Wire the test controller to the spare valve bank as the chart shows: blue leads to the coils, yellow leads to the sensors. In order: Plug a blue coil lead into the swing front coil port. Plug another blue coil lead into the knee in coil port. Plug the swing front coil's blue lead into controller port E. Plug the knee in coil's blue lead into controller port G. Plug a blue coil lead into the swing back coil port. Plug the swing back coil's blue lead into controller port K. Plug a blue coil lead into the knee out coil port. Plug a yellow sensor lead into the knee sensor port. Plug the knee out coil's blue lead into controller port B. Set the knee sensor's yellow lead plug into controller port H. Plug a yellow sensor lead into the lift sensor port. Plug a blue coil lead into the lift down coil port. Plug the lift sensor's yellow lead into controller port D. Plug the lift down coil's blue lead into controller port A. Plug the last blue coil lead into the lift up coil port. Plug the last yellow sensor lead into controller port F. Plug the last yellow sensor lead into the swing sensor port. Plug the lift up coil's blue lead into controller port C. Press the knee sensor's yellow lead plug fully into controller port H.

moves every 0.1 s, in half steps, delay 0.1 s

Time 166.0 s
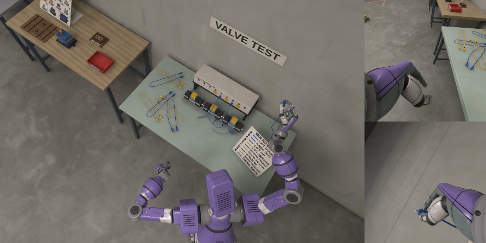C566 R635801411466458584591463518001t516535624i516558625m507545562r490543556e660877317 L485999388552578534585458468013t515473624i515433625m506457574r490460566e443951298

B527540470
B528540469
Rt502522491 B528540469
B528542469
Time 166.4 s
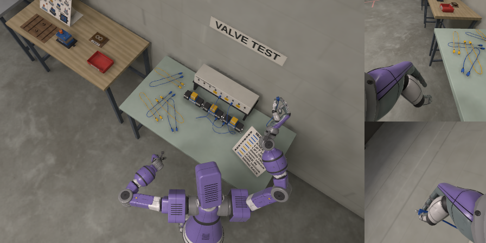C566 R628801415474458587592463510001t516535624i516558625m507545562r490543556e645877319 L477999406555578529581458460013t515473624i515433625m506457574r490460566e427951320

B527542470
B528543469
B528541469
B529542468
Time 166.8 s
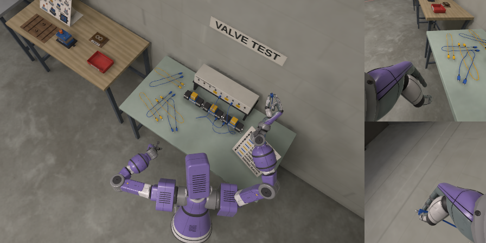C566 R620801420482458589593463501001t516535624i516558625m507545562r490543556e629877323 L469999424557578524577457453013t515473624i515433625m506457574r490460566e412951343

B529542468
B529542468
B529543468
B528542469
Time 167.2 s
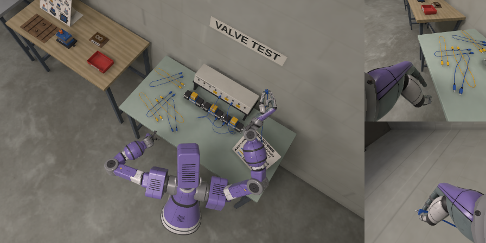C566 R614801426490458590593463493001t516535624i516558625m507545562r490543556e613877328 L464999444559578518573458446013t515473624i515433625m506457574r490460566e399951369

B528542469
B528542469
B528542468
B528541469
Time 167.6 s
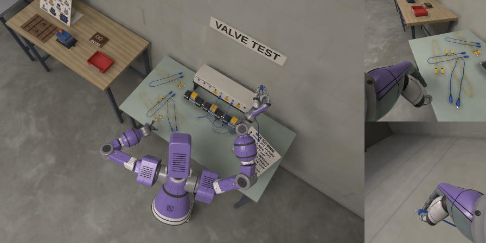C566 R609801431499458591592463484001t516535624i516558625m507545562r490543556e599877335 L461999464561578513567458439013t515473624i515433625m506457574r490460566e389951395

B527541470
B527540470
B528541469
B527540470
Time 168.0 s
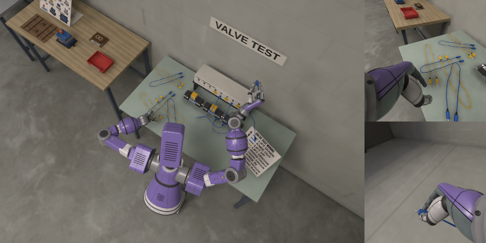C566 R604801437507458590590463476001t516535624i516558625m507545562r490543556e585877342 L459999483562578507562458434013t515473624i515433625m507457574r490460566e381951421

B526540471
B526539471
B526538471
B526538471
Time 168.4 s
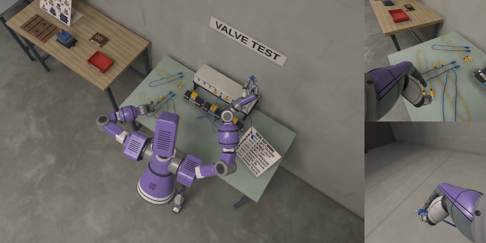C566 R599801444514458589587463468001t516535624i516558625m507545562r490543556e572877351 L459999502562578502556458429013t515473624i515433625m506457574r490460566e376951447

B525537472
B525538472
B525537473
B524536474
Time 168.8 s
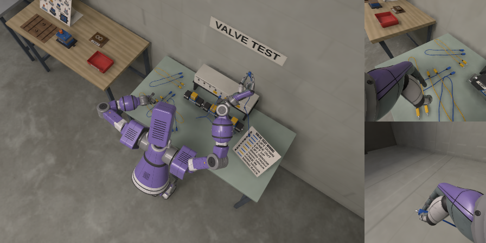C566 R595801451522458588584463461001t516535624i516558625m507545562r490543556e560877360 L461999520562578497550458424013t515473624i515433625m506457574r490460566e373951472

B523535474
B522533475
B522532475
B522532476
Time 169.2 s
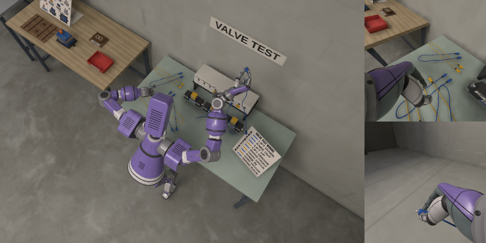C566 R592801458528458586581463455001t516535624i516558625m507545562r490543556e551877369 L463999536562578492544457421013t515473624i515433625m507457574r490460566e373951495

B521532476
B520531478
B519530478
B519529478
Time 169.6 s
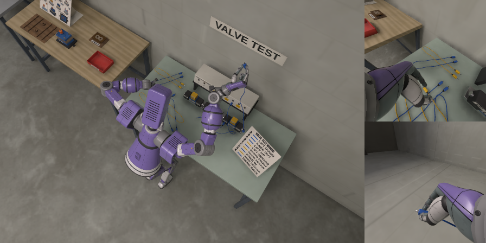C566 R590801464534458584578463450001t516535624i516558625m507545562r490543556e542877378 L467999551561578488538458418013t515473624i515433625m507457574r490460566e374951516

B518527480
B518526481
B517526481
B516525481
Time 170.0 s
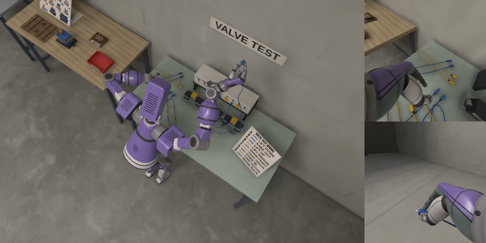C566 R589801468539458582575463445001t516535624i516558625m507545562r490543556e536877387 L471999563560578484533458416013t515473624i515433625m507457574r490460566e376951535

B515523483
B515522484
B514521484
B513520485
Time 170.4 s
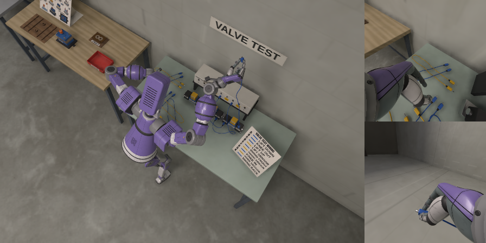C566 R587801473543458580572463441001t516535624i516558625m507545562r490543556e530877394 L474999574559578481529458414013t515473624i515433625m507457574r490460566e378951550

B512518486
B511517487
B510516488
B509515489
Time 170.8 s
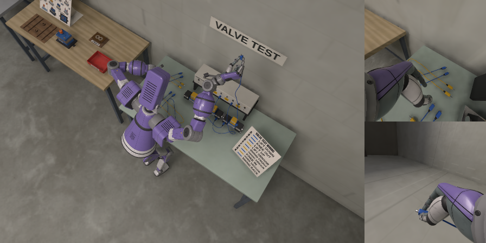C566 R587801476546458578570463438001t516535624i516558625m507545562r490543556e527877400 L478999581558578479525458413013t515473624i515433625m507457574r490460566e381951562

B509514490
B508512491
B507511492
B506510493
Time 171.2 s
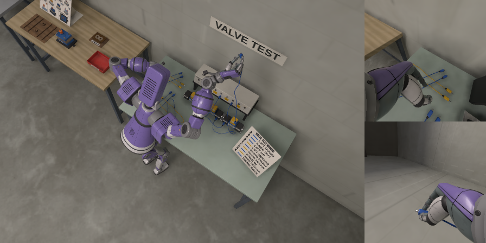C566 R586801479549458576568463436001t516535624i516558625m507545562r490543556e524877405 L481999587558578477523457412013t515473624i515433625m506457574r490460566e383951571

B506509494
B505507495
B504505496
B502504497
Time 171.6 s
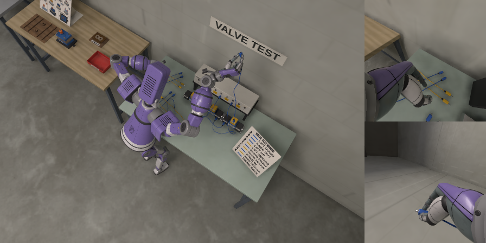C566 R586801481550458576567463435001t516535624i516558625m507545562r490543556e522877408 L482999591557578476521457412013t515473624i515433625m507457574r490460566e385951577

B502503498
hold
hold
hold
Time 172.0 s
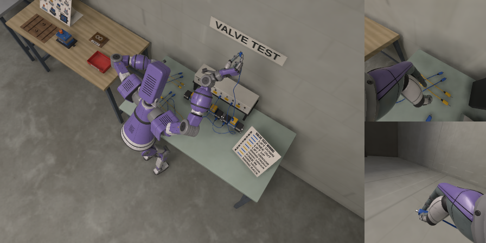C566 R586801481550458575566463435001t516535624i516558625m507545562r490543556e522877409 L483999592557578476521457412013t515473624i515433625m507457574r490460566e385951579

hold
hold
hold
hold
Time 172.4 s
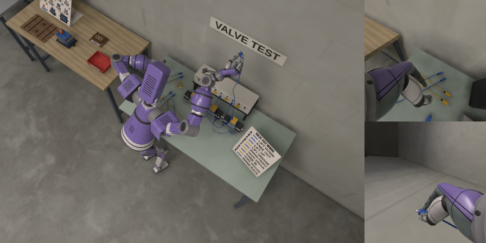C566 R586801481550458575566463435001t516535624i516558625m507545562r490543556e522877409 L483999592557578476521458412013t515473624i515433625m506457574r490460566e385951579

hold
hold
hold
hold
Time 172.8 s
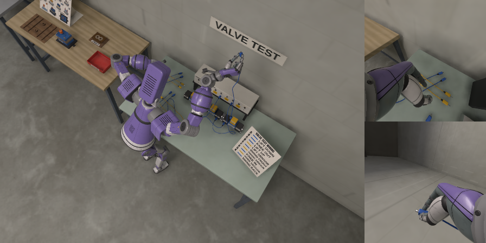C566 R586801481550458575566463435001t516535624i516558625m507545562r490543556e522877409 L483999592557578476521458412013t515473624i515433625m507457574r490460566e385951579

hold
hold
hold
hold
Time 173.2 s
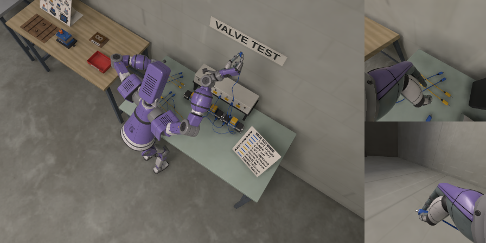C566 R586801481550458575566463435001t516535624i516558625m507545562r490543556e522877409 L483999592557578476521458412013t515473624i515433625m506457574r490460566e385951579

hold
hold
hold
hold
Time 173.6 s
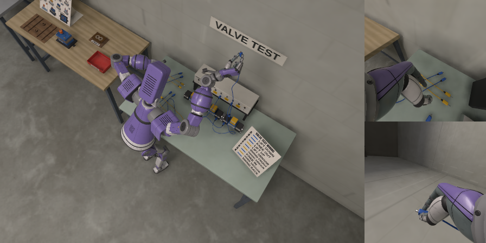C566 R586801481550458575566463435001t516535624i516558625m507545562r490543556e522877409 L483999592557578476521458412013t515473624i515433625m507457574r490460566e385951579

hold
hold
hold
hold
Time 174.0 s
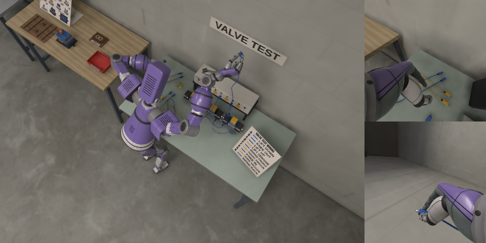C566 R586801481550458575566463435001t516535624i516558625m507545562r490543556e522877409 L483999592557578476521458412013t515473624i515433625m506457574r490460566e385951579

hold
hold
hold
hold
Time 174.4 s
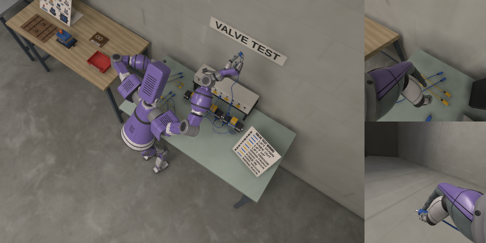C566 R586801481550458575566463435001t516535624i516558625m507545562r490543556e522877409 L483999592557578476521458412013t515473624i515433625m506457574r490460566e385951579

hold
hold
hold
hold
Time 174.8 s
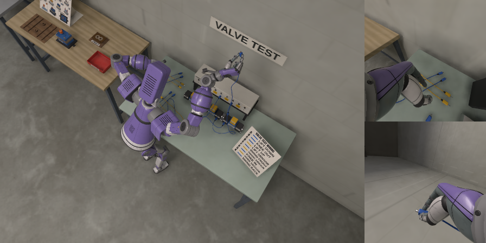C566 R586801481550458575566463435001t516535624i516558625m507545562r490543556e522877409 L483999592557578476521458412013t515473624i515433625m506457574r490460566e385951579

hold
hold
hold
hold
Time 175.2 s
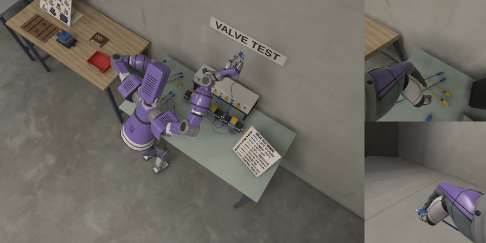C566 R586801481550458575566463435001t516535624i516558625m507545562r490543556e522877409 L483999592557578476521458412013t515473624i515433625m506457574r490460566e385951579

hold
hold
hold
hold
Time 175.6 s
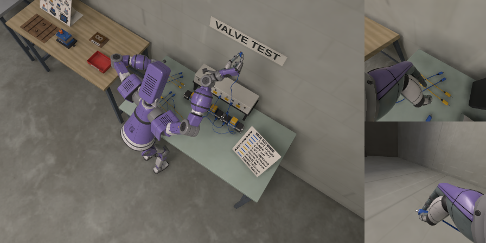C566 R586801481550458575566463435001t516535624i516558625m507545562r490543556e522877409 L483999592557578476521458412013t515473624i515433625m506457574r490460566e385951579

hold
hold
hold
hold
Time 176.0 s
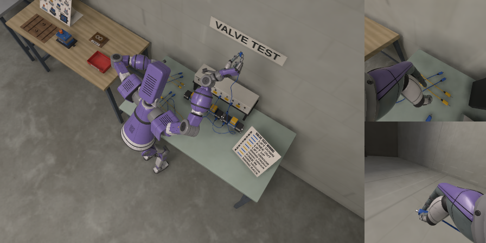C566 R586801481550458575566463435001t516535624i516558625m507545562r490543556e522877409 L483999592557578476521458412013t515473624i515433625m506457574r490460566e385951579

hold
hold
hold
hold
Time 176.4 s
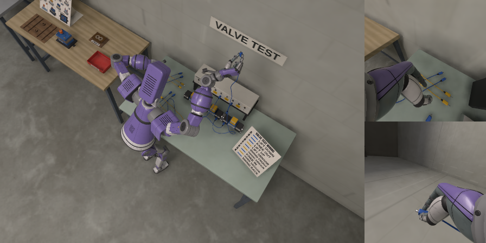C566 R586801481550458575566463435001t516535624i516558625m507545562r490543556e522877409 L483999592557578476521458412013t515473624i515433625m506457574r490460566e385951579

hold
hold
hold
hold
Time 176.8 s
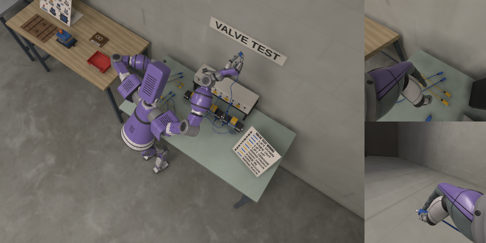C566 R586801481550458575566463435001t516535624i516558625m507545562r490543556e522877409 L483999592557578476521458412013t515473624i515433625m506457574r490460566e385951579

hold
hold
hold
hold
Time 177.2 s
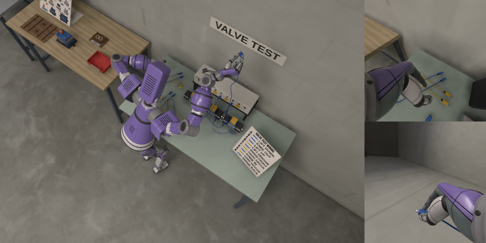C566 R586801481550458575566463435001t516535624i516558625m507545562r490543556e522877409 L483999592557578476521458412013t515473624i515433625m506457574r490460566e385951579

hold
hold
hold
R498502500
R492508497502496504500
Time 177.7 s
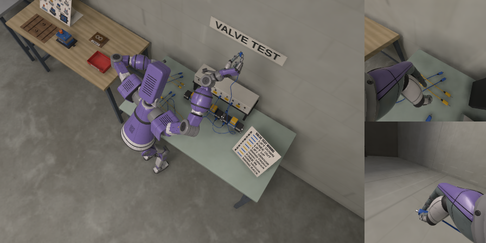C566 R586801481550458575566463435001t516535624i516558625m507545562r490543556e522877409 L483999592557578476521458412013t515473624i515433625m506457574r490460566e385951579

R481518490503490508500
R462536482505482514500
R443554476508472519500
R431562471507466525500
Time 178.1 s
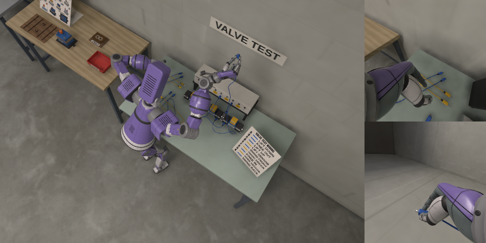C566 R582806480547458578573468439001t516535624i516558625m507545562r490543556e521879403 L483999592557578476521457412013t515473624i515433625m506457574r490460566e385951579

R424568466505464530500
R419574460505462530500
R419578458503462530500
R424578462501462528500
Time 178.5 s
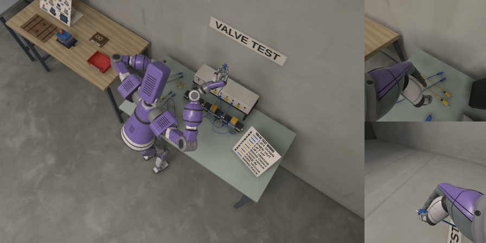C566 R566820473534462586590488459001t516535624i516558625m507545562r490543556e519891387 L483999592557578476521457412013t515473624i515433625m507457574r490460566e385951579

R424580466501462528500
R425578472499462528500
R425578476499464528500
R429584479499466526500
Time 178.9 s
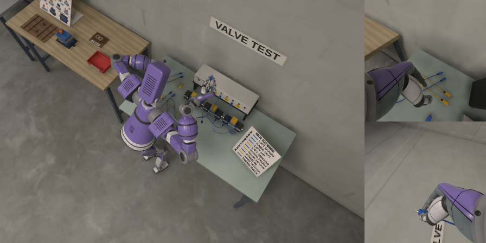C566 R549837465517465592599507484001t516535624i516558625m507545562r490543556e522907376 L483999592557578476521457412013t515473624i515433625m506457574r490460566e385951579

R440594480499468526500
R453604477499468526500
R467610473499472526500
R488620477499474524500
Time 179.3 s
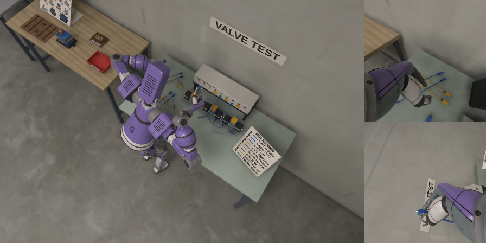C566 R535856460501467594596526508001t516535624i516558625m507545562r490543556e529926374 L483999592557578476521457412013t515473624i515433625m507457574r490460566e385951579

R508620485498478522500e556634550
R527624491496482523500
R542622494492486519500
R552622495490488515500
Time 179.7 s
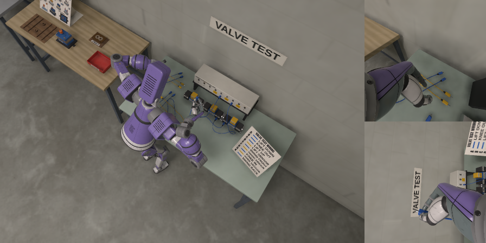C566 R535882456492466594588541523001t516535624i516558625m507545562r490543556e541954384 L483999592557578476521458412013t515473624i515433625m507457574r490460566e385951579

R560618496487492513500
R560612498485496510500
R562610497480498504500
R566606495478502500500e443576514
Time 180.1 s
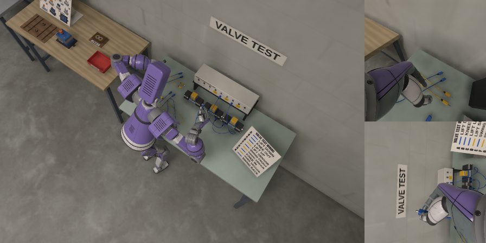C566 R547907456488473596582551525001t516535624i516558625m507545562r490543556e540981400 L483999592557578476521458412013t515473624i515433625m506457574r490460566e385951579

R571604490474506497500e437560495
R573596488471510493500e444538482
R575590490467512491500e448520469
R573588490463514490500e456510468
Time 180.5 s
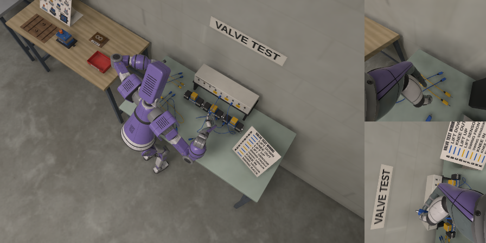C566 R561930454490491599584553513001t516535624i516558625m507545562r490543556e528995401 L483999592557578476521458412013t515473624i515433625m506457574r490460566e385951579

R569586489461518488500e467506477
R563582491457522488500e478502480
R560578494453526489500
R554572496451528491500
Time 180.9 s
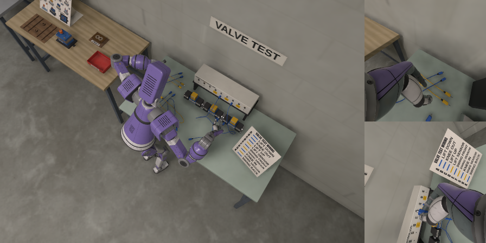C566 R576950452502519598588546490001t516535624i516558625m507545562r490543556e521997396 L483999591557578476521457412013t515473624i515433625m507457574r490460566e385951579

R550570499449530493500
R548568499445532498500
R544564499448534501500
R543560504448536507500e551422465
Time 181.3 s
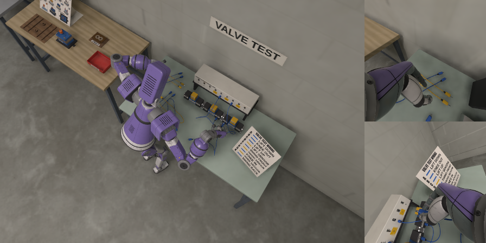C566 R588967451522552582584533457001t516535624i516558625m507545562r490543556e520992390 L483999592557578476521458412013t515473624i515433625m507457574r490460566e385951579

R541558508449536511500e572382460
R537550506457534513500e576374474
R530542503467528512500e566396499
R530536499471524511500e556428518
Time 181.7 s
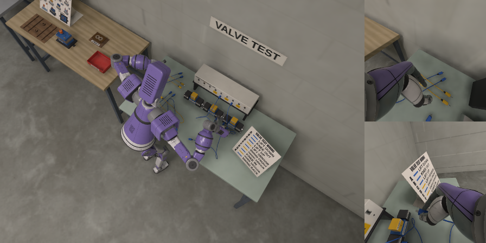C566 R597980451533578552568518429001t516535624i516558625m507545562r490543556e533971383 L483999592557578476521458412013t515473624i515433625m506457574r490460566e385951579

R545542505473504509500e545456527
R566548517475478507500e531492531
R570566531476468499500
R559580544476470486500
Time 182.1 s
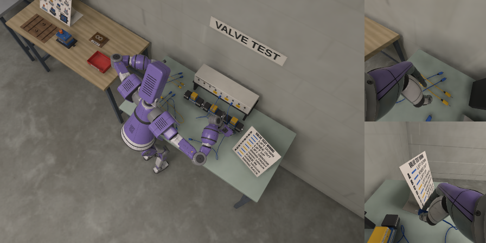C566 R606989451530589534565507424001t516535624i516558625m507545562r490543556e542962388 L483999592557578476521458412013t515473624i515433625m506457574r490460566e385951579

R539576544480480482500
R526562533486488485500
R519546524495494488500e502520520
R514546521495496488500e513488513
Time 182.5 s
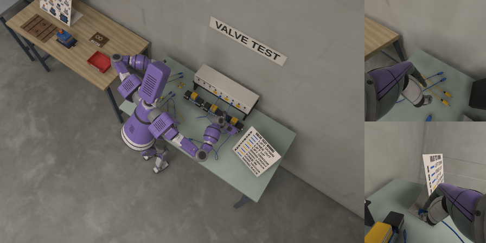C566 R616999459534590526575490435001t516535624i516558625m507545562r490543556e544971397 L483999592557578476521458412013t515473624i515433625m506457574r490460566e385951579

R514546521495496488500e527460511
R514546517495498490500e532448515
R511550513497498492500e533450523
R509552511497498492500e531452529
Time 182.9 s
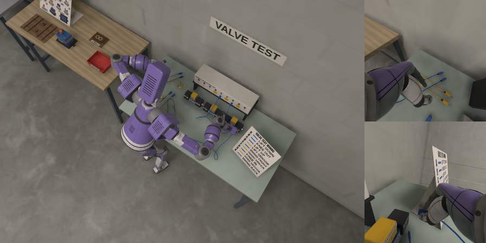C566 R620999463541588523576482437001t516535624i516558625m507545562r490543556e549965400 L483999592557578476521458412013t515473624i515433625m507457574r490460566e385951579

R509558509495498494500e532458539
R509548507498500496500e526468541
R507542505498500498500e518484534
R504540504e511496529
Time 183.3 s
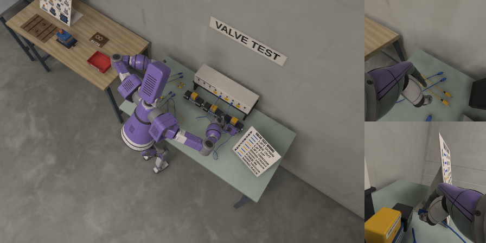C566 R623999465545587522575477438001t516535624i516558625m507545562r490543556e555957407 L483999592557578476521458412013t515473624i515433625m507457574r490460566e385951579

R502538504e509504525
R502534502e506504521
R500532502e506504519
R502522502e506502515
